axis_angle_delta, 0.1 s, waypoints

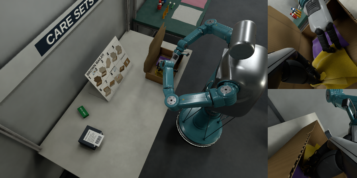R 480 -66 32, 30 22 -93, 0 97 23, 0, tips 13 36 125, 22 50 126, 1 52 126. L 540 16 69, 21 10 -97, -45 89 -1, 0, tips 12 -43 125, 22 -48 125, 6 -53 127. Base. Camera 341 915 1228, 22 -48 -85, -90 -43 0

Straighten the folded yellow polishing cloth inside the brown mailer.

right position: 0.0 -0.1 0.0; rotation: -0.97 -0.25 -0.04 0.5; thumb: 0.6 3.6 -1.7; index: -0.4 -2.3 -1.2; middle: 0.4 -1.2 -0.7
left position: 0.2 0.1 0.0; thumb: 0.4 -1.3 -0.4; index: -0.1 0.3 -0.1; middle: -0.2 0.8 -0.4
base: 0.0 0.0 0.0
